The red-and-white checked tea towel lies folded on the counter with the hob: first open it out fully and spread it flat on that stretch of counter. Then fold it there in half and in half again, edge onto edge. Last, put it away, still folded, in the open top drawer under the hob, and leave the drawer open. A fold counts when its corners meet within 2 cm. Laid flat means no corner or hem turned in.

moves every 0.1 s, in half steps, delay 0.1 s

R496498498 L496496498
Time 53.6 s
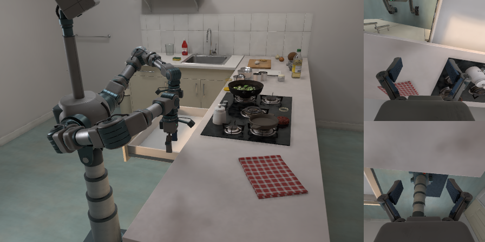C524 R486664547500600500481500402096e441612480 L488664642500600500520500598096e437595703

B505502496
B517506485
R503498498 B532510472
B542513463
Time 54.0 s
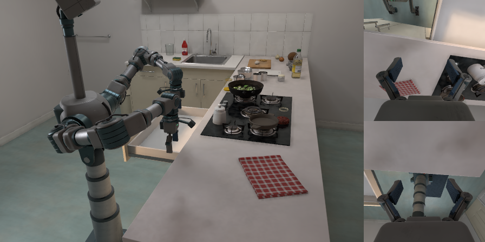C524 R490664543500600500477500403096e444612478 L496663638500600500524500597096e450595701

L513504501 B545514461
B540513466
B528509476
B512503489
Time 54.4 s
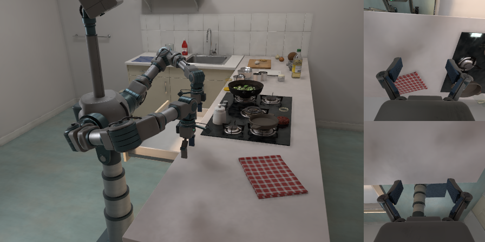C524 R507665534499600500467499406096e451612474 L523665628498600500534501594096e478595695

hold
hold
hold
hold
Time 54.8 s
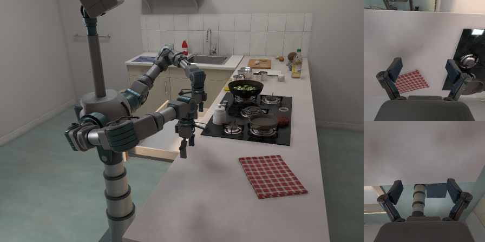C524 R504664532500600500467500406096e450612472 L520663626500600500534500594096e479594694

hold
hold
hold
hold
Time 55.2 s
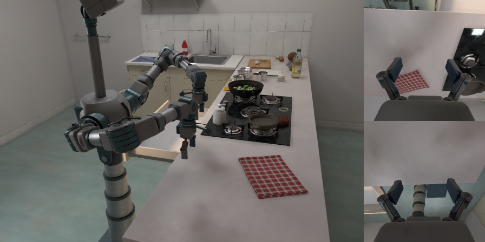C524 R504664533499600500467499406096e451612474 L521664628499600500534500594096e479595695

hold
R524510462497496490495
R550522426496492478490
R559526412497492475500
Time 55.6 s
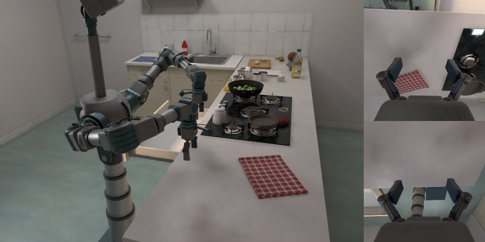C524 R510667526507600498470500405086e448614470 L521664628499600500534500594096e479595695

R561526411495490474494
R560526413494490475500
R562524415494490475495e479524475
R562524415494492472500e481524477
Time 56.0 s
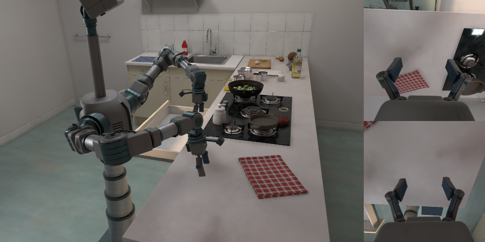C524 R524673508524597496477502403076e444620464 L521664627499600500534500594096e479595694

R562524415494492472494
R560524413494490472500
R560524413494490472495
R559524415495490474500
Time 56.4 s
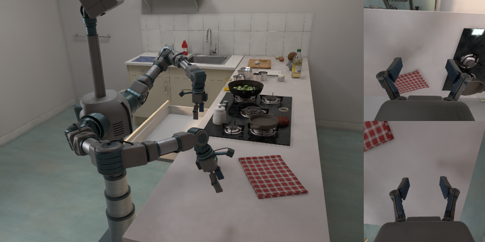C524 R537679490543590495484502401065e440627460 L521664627499600500534500594096e479595695

R560524416495490474495
R562524415494492472500
R555522420493492473500
R532512449495494484500
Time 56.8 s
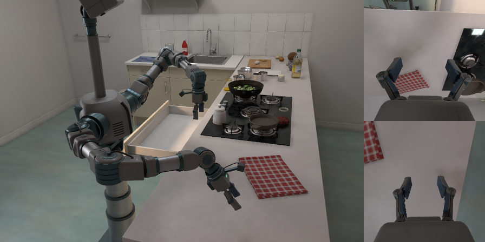C524 R551685470560580495492500400060e439634458 L521664627499600500534500594096e479595695

R511500482498498491500
hold
R497496502
hold
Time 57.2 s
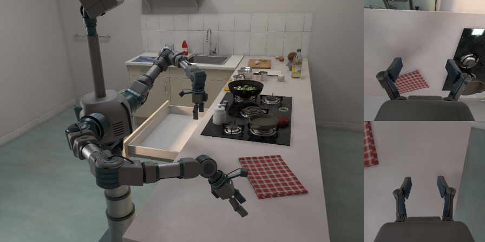C524 R552685470562579495492500400060e439635458 L521664627499600500534500594096e479595695

R497498500
hold
R496494501
hold
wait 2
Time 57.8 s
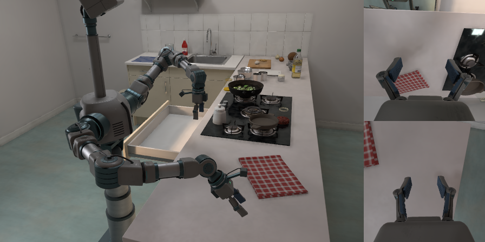C524 R552685470562579495492500400060e439635458 L521664627499600500534500594096e479595695

hold
L498500501
L498504501497500500500
L497510502493498500500
L498518504490498503500e499516513
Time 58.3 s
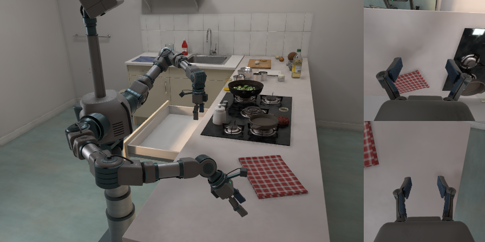C524 R552685470562579495492500400060e439635458 L521666628499600496533504594096e479596696

L498524504487498502500e496518515
L500530503481498501500e495526521
L500536503478496501500e493534528
L502540503476496498500e491538529
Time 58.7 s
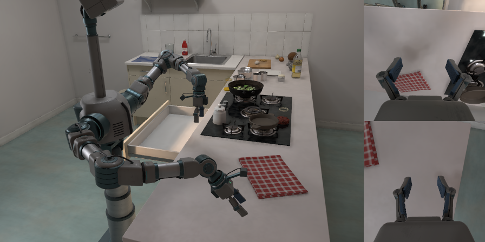C524 R552685470562579495492500400060e439635458 L521674628498598482531518594096e477602701

L508542504474496495500e488548534
L520538507473496487500e484556536
L539536516475498479500e480560537
L559530523476498471500e477566537
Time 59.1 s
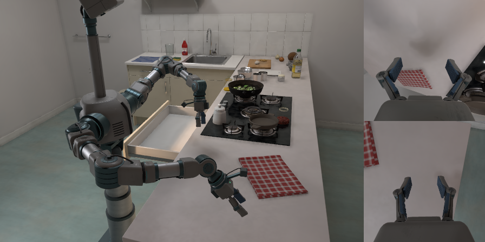C524 R552685470562579495492500400060e439635458 L526682630506594465531531590096e473614710

L575526532480500460500e476576535
L587524538483502450500e474582532
L592524537489504444500e478588524
L591524530492504442500e485594513
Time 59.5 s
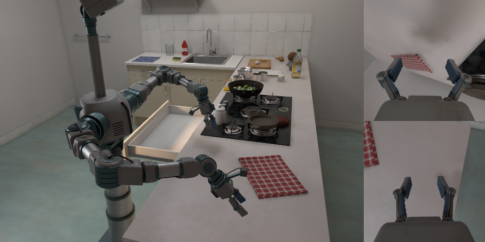C524 R552685470562579495492500400060e439635458 L545688636535581452544531584096e468633717

R497498500 L583528516495508439500
L576530496499512438500e500610493
Re506496505 L569528469503516436500e511614477
L561524438505522432500e519624461
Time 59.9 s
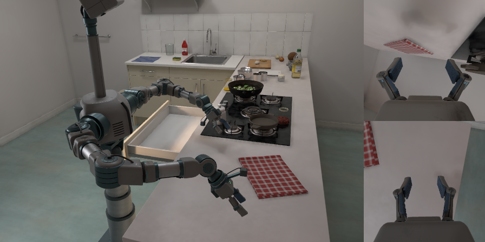C524 R552685470562579495492500400060e439635458 L564696634563554444563506577096e467656715

L549518404507526428500e529624444
L539506377513530423500e541614430
L530486366521532417500e546594421
L526470369529532411500e548572420
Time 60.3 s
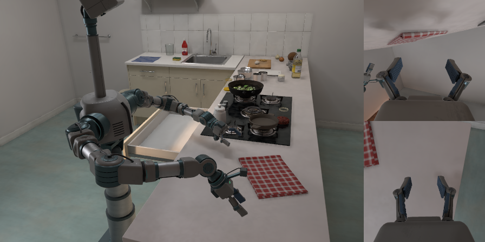C524 R552685470562579495492500400060e439635458 L572697607570522432570458558096e475679702

L520460379539530404500e551552420
L511456387547526401500e552536425
L503454386550524399500
L490458378553526396500
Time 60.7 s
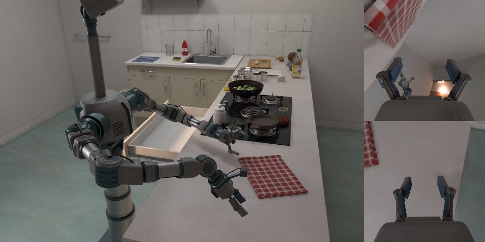C524 R552685470562579495492500400060e439635458 L574689582561496420525406523096e485687686

L475464372553528394500
L462474367553532394500e552498419
L452484367553534394500
L443496368554534391500
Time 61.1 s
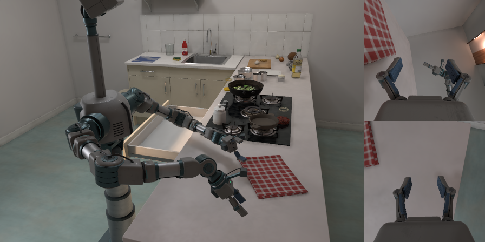C524 R552685470562579495492500400060e439635458 L567685556536490407458410493096e496687669

L440508378554536391500
L440522388555538393500e546468417
L447532400553540394500e540466416
L454540414553542396500e537460418
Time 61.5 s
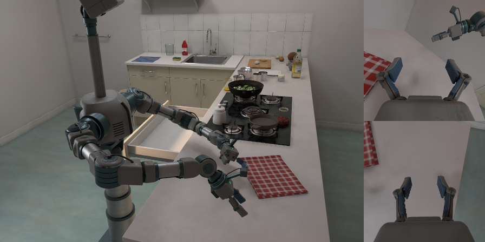C524 R552685470562579495492500400060e439635458 L554690531507510401404474491096e505681652

L465544432554544401500e534452421
L479544448553542404500e529450424
L496542464553542406500e523448426
L508538477555540413500e516448431
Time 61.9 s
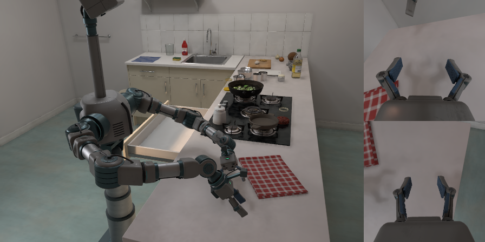C524 R552685469562579495492500400060e439635458 L550701518497551414419549532096e511671636

L519530489554540418500e512448432
L527522500553538424500e508450437
L535514511554534428500e508450440
L541504519556532434500e501454444
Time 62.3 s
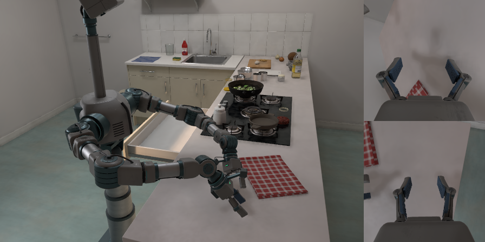C524 R552685469562579495492500400060e439635458 L556707517510576435462563568096e513660624

L543496525555528440500e498460447
L545486527553524446500e494460452
L544476530550520453500e494462452
L543470531546516458500e492468459
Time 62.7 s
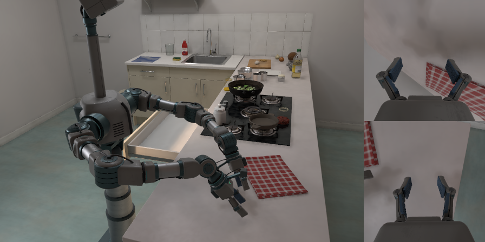C524 R552685469562579495492500400060e439635458 L566705522534586463500539592096e513652615

L539466529542512462500e492474462
L532464526535508467500
L524466522530506473500
L521468519523504478500
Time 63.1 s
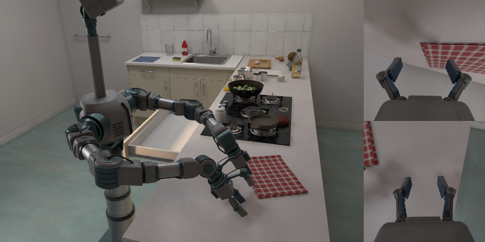C524 R552685469562579495492500400060e439635458 L575697528555582484515508598096e512645610

L515474514518504484500
L510482510512502489500
L503490508e497508485
L498494504502500499500
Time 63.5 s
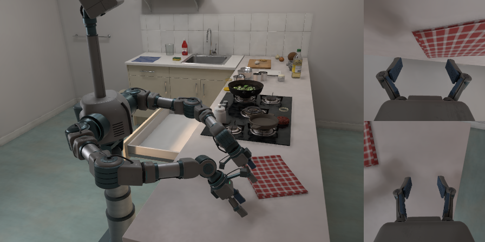C524 R552685469562579495492500400060e439635458 L577694529561579489517500599096e511643608

hold
hold
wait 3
L496496505
L496494508
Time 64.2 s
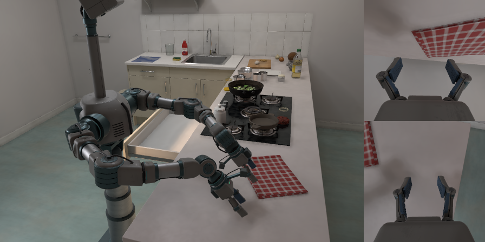C524 R552685469562579495492500400060e439635458 L577694529561579490517500599096e511644608

hold
L496496505
hold
hold
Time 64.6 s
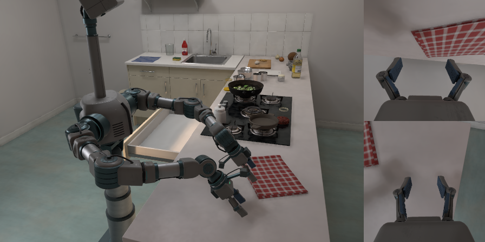C524 R552685469562579495492500400060e439635458 L576694529561579490517500599096e511643609

L518530504500500500471
L535562504500498500460
L538574504500498500460
L531566505499500498460
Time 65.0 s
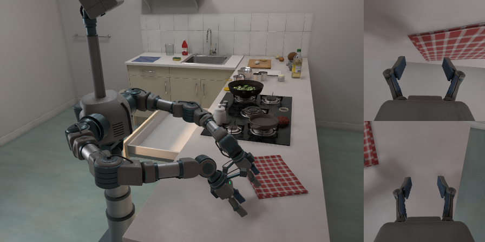C524 R552685469562579495492500400060e439635458 L583705529560579491516500599065e508649603

L519548506499500498473
L509530506
L501524504
L497522502
